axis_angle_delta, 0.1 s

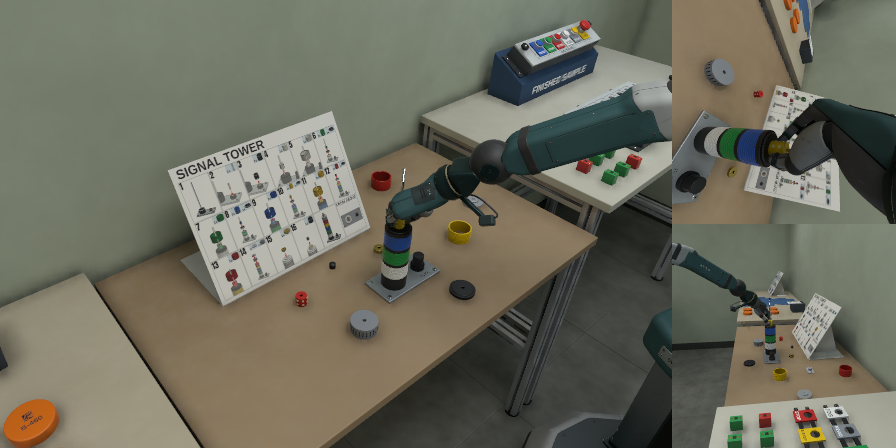R 471 -453 179, -9 -56 -82, 99 -16 0, 9, tips 15 29 124, 15 62 126, 7 45 63. Base. Camera 954 272 827, -34 -72 -61, -91 42 1

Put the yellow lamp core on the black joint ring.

position: 0.1 0.2 0.0; rotation: 0.56 0.82 -0.15 0.1; gripper: 0.0; thumb: 0.0 0.4 -0.1; index: 0.0 -0.4 -0.1; middle: 0.0 0.0 0.0
base: 0.0 0.0 0.0
